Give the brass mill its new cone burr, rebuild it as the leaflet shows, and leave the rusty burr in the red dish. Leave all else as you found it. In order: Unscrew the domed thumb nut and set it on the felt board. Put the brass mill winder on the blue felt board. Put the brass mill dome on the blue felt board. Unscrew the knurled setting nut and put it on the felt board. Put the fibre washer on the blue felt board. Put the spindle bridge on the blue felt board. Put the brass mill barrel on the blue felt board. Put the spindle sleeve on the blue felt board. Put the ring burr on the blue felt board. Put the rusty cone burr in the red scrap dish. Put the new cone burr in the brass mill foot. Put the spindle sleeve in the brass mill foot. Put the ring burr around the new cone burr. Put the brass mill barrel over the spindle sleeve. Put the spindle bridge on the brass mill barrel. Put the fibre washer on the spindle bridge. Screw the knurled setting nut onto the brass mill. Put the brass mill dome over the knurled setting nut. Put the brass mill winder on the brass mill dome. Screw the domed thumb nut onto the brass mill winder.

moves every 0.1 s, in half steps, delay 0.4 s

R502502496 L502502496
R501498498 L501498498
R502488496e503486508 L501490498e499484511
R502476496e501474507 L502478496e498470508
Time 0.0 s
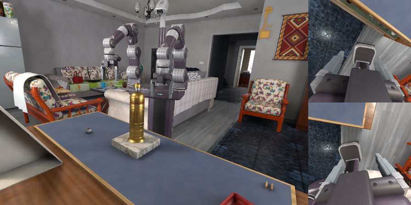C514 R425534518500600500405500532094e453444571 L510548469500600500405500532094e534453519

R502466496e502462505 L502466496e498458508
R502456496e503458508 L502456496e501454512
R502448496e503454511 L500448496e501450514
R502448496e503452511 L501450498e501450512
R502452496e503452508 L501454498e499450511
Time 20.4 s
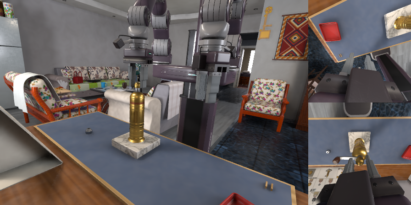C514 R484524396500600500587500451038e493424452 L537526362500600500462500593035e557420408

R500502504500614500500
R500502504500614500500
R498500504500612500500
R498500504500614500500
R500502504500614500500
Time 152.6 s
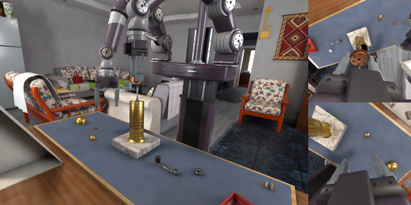C514 R448552424503597477401500489076e464434461 L483518395500600500463500593055e531421424

R555500477463488492500
R554496479463488489500
R555500481464488490500e523530512
R553498481464488490500e516528499 Le513494493
R549498480467488489500e507526490
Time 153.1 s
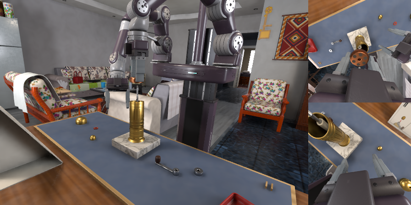C514 R463551417512584448403500477076e475442473 L484517395500600500463500593055e531421424

R539498487473490490500e504522488
R527500492480494494500
R513500498488496496500
hold
hold
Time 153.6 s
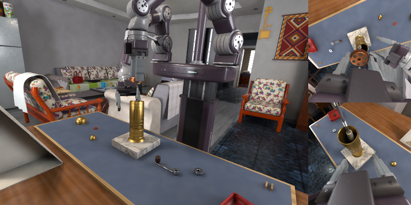C514 R477551411525566429406500467076e477450475 L484518395500600500463500593055e531421424

R497502501
hold
hold
hold
R505506487e509498478
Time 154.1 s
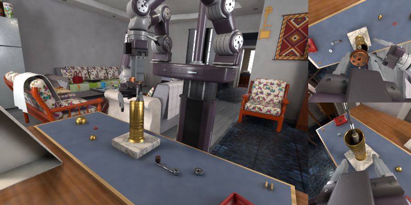C514 R478550411527562426406500465076e477451474 L484518395500600500463500593055e531421424

R512512468e513504462
R519520451e522514455 Le511492492
R523522444
R520516454
R511508470
R504502488
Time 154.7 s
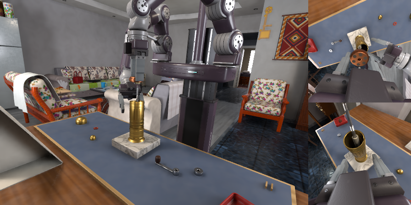C514 R480552406527562426406500465076e477453469 L484518395500600500463500593055e531421424

hold
hold
R499502502500500500474
hold
hold
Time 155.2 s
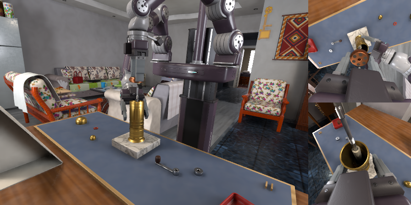C514 R484555397527562426406500465076e479456465 L484518395500600500463500593055e531421424

R498500504
hold
R498500504500500500493
hold
R498500504500500500504
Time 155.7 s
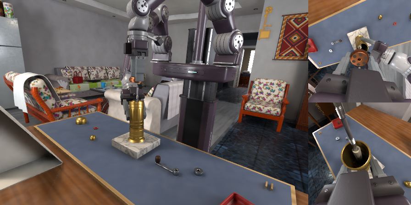C514 R484555397527562426406500465055e480456465 L484518395500600500463500593055e531421424

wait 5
R497500505
hold
hold
R498502504
hold
R499504502
R500502500
R500504500504500502500
R498504499507500504500
R498506499510500503500
R498506499510500503500
R497506501507502504500
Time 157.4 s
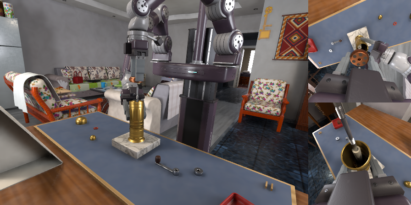C514 R484555397527562426406500466055e480456465 L484518396500600500463500593055e531421424

R499506502505500503500
R499506502505500503500
R499506502505500503500
R498506504
hold
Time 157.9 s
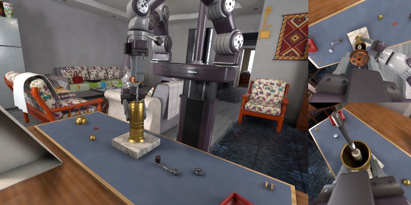C514 R484555396525568431406500466055e481454463 L484518395500600500463500593055e531421424

hold
R498506504500500500519
hold
hold
hold
R496494512
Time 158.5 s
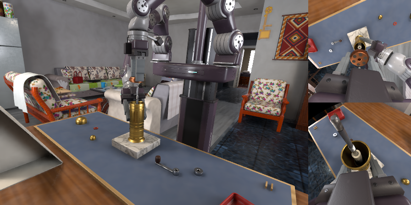C514 R484556396524570433406500466055e481453462 L484518395500600500463500593055e531421424

R489486526
R478476545
R469466567
R466468568504502502462
R468482549510504503500
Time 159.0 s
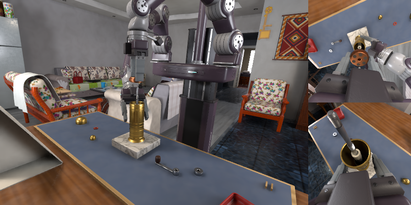C514 R484555397524571434406500466074e481452464 L484518395500600500463500593055e531421424

R461498531518508505500
R446506526526512507500
R435508529531514510500
R429508532534516509500
R428506534534518509500
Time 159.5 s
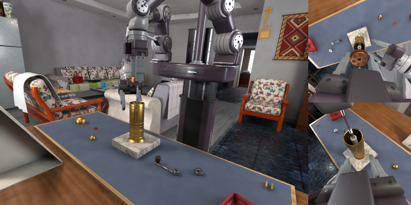C514 R477549410522573435406500467043e478444472 L484517396500600500463500593055e531421424

R428506534535518507500
R430506533535516507500
R430508533536516505500
R435508533536516505500
R443510531534516504500
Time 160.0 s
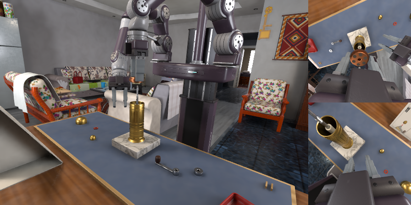C514 R462550417510588454402500479036e473437469 L484518395500600500463500593055e531421424

R451512528532516503500
R460514529532516503500
R460518529526514502500
R455524526517514502500
R450544521508514502500
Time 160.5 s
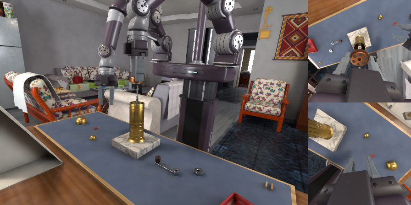C514 R445550424502598482400501493036e461432459 L483518395500600500463500593055e531421424

R454574519502518501500
R467586515499516502500
R482574509499510502500
R494548503
R499524502
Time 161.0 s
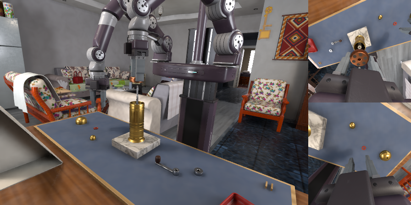C514 R433558431501600500400501507036e453443456 L484518395500600500463500593055e531421424

R499508502
hold
hold
hold
hold
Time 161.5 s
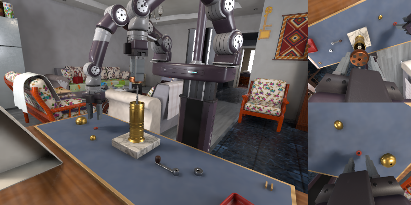C514 R430571432500600500401500514036e450452455 L484518395500600500463500593055e531421424

hold
hold
R499502502
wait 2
R501502503
R501504503
R502508501 L501502503
R502512501 L503504504
R502516501 L504504505
R502518501 L504506505
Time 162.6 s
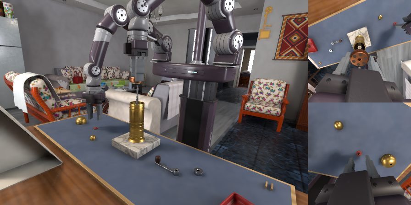C514 R430571432500600500401500514036e450452455 L484518395500600500463500593055e531421424

R502522501 L503508504
R499526502 L500514504
R499530502 L498520504
R498530504 L498528504
R500524504 L499538502
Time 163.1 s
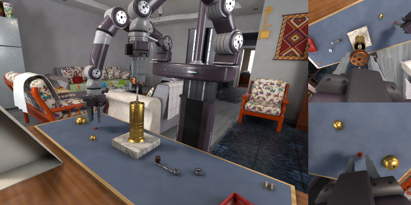C514 R430575431500600500401500514036e450455454 L485519396500600500463500593055e531421424

R500514504 L499548502
R501510503 L500552504
R499510502 L500552504
R499510502 L500546504
R499508502 L501540503
